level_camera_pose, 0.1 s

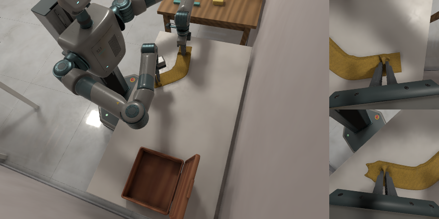R -161 1024 670, 0 100 0, 92 0 38, 7. L 6 1023 864, 0 100 0, 21 0 98, 13. Base. Camera 1042, -10 90 42, 99 11 0
R460756418500600500592500538007 L502756466500600500521500598013 B500500500

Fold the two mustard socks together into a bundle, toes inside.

R458756417500600500592500538020 L502756468500600500521500598020
